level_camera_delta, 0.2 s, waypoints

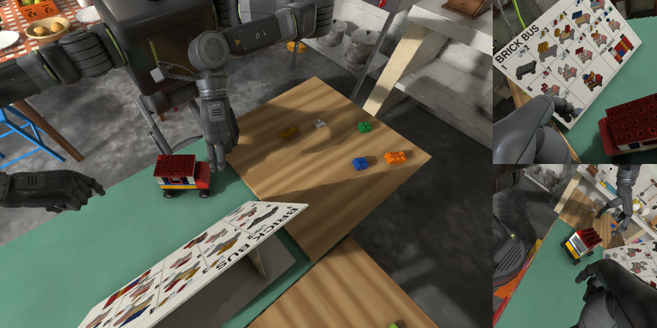R -379 479 216, 0 100 0, 90 0 44, 51, tips 15 1 124, 15 92 125, 6 43 74, -10 40 66, -22 39 59. L -83 460 334, -9 100 -2, -26 0 97, 72, tips 15 -4 124, 23 -91 125, 6 -91 125, -10 -40 66, -22 -40 59. Base. Camera 592, 0 84 55, 100 1 0

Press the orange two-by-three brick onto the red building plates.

R499500499500500500500t500500500i500500500m500500500r500500500l501500499 L621505513501461498496t500498500i500503500m500503500r500500500l500500500 B500500500
